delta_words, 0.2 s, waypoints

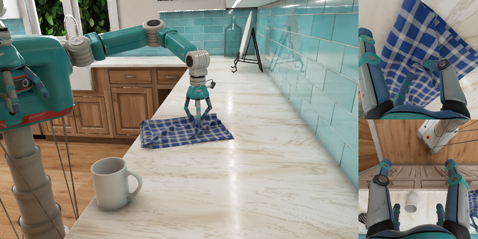R -402 168 601, 0 100 0, 81 0 58, 126, tips 0 -73 123, 72 0 123, 0 72 123, -72 0 123. L 60 355 958, -1 100 1, 100 1 -3, 29, tips 0 21 123, 96 0 108, 0 -21 123, -96 0 108. Camera 401, -1 36 93, 100 3 0

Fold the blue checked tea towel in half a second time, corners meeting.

R right 0 L down 8 tipaway 0 open 1t500500500i500500500m500500500r500500500
